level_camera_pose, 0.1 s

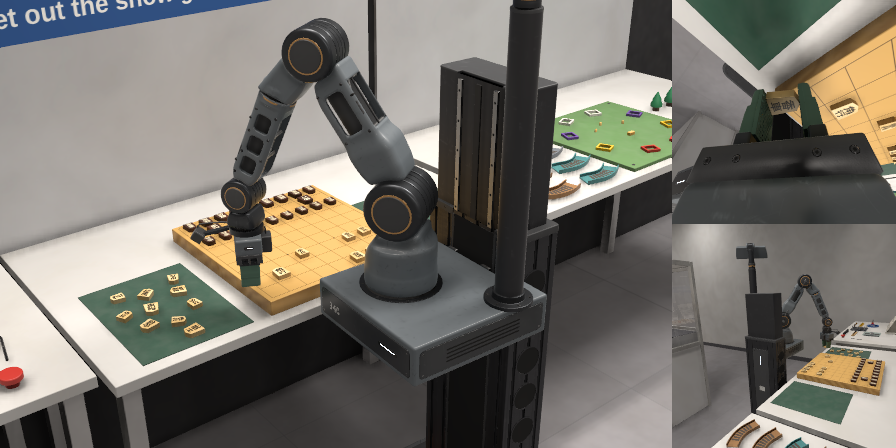R -202 882 1591, 0 100 -1, -14 1 99, 32. Base. Camera 968, -1 44 90, 100 3 0
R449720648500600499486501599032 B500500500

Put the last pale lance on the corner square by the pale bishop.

R457721653501600500455500589025
